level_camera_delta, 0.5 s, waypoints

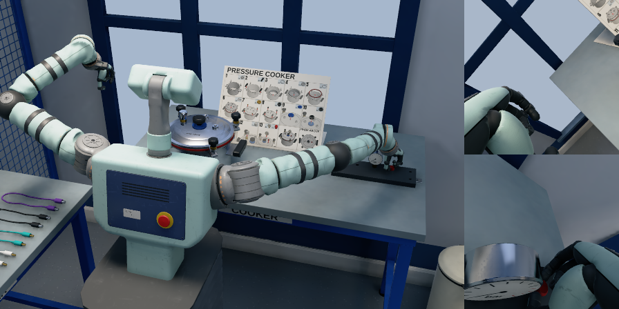R 562 1056 1619, 0 100 0, 84 0 55, 8, tips 14 24 91, 15 52 92, 5 36 62. L -449 781 1749, 1 100 0, -29 0 -96, 25, tips 13 -14 91, 13 -65 92, 6 -37 63. Base. Camera 1924, -1 52 85, 100 1 0

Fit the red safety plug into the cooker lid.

R500500500500500500492t501508496i501493496m500500497 L500500500500500500501t500500500i500499500m500500499 B500500500
